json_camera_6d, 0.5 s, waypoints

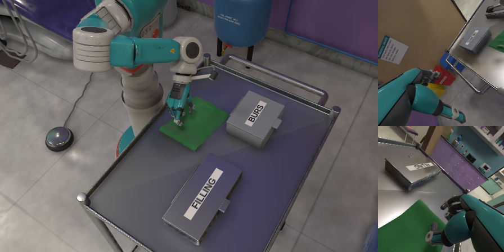R -5 -17 828, 25 71 66, -51 68 -53, 16, tips 10 13 72, 11 49 73, 4 29 49, -7 27 43, -15 26 39. L 88 -344 855, 4 59 81, -84 -42 35, 63, tips 10 8 81, 14 -69 82, 3 -70 83, -8 -70 80, -19 -69 68. Camera 1524, -4 -59 -81
{"right": {"position": [-0.005, -0.017, 0.828], "rotation": [0.823, 0.205, -0.530, -0.511, 0.675, -0.532], "gripper": 0.016, "thumb": [0.010, 0.013, 0.072], "index": [0.011, 0.049, 0.073], "middle": [0.004, 0.029, 0.049], "ring": [-0.007, 0.027, 0.043], "little": [-0.015, 0.026, 0.039]}, "left": {"position": [0.088, -0.344, 0.855], "rotation": [-0.548, 0.689, -0.474, -0.836, -0.425, 0.348], "gripper": 0.063, "thumb": [0.010, 0.008, 0.081], "index": [0.014, -0.069, 0.082], "middle": [0.003, -0.070, 0.083], "ring": [-0.008, -0.070, 0.080], "little": [-0.019, -0.069, 0.068]}}

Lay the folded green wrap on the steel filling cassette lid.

{"right": {"position": [-0.014, -0.005, 0.822], "rotation": [0.817, 0.175, -0.549, -0.505, 0.677, -0.535], "gripper": 0.016, "thumb": [0.011, 0.013, 0.072], "index": [0.011, 0.049, 0.073], "middle": [0.004, 0.029, 0.049], "ring": [-0.007, 0.027, 0.043], "little": [-0.014, 0.026, 0.038]}, "left": {"position": [0.088, -0.344, 0.855], "rotation": [-0.548, 0.689, -0.475, -0.836, -0.424, 0.349], "gripper": 0.063, "thumb": [0.010, 0.008, 0.081], "index": [0.014, -0.069, 0.082], "middle": [0.003, -0.070, 0.083], "ring": [-0.008, -0.070, 0.080], "little": [-0.019, -0.069, 0.068]}}
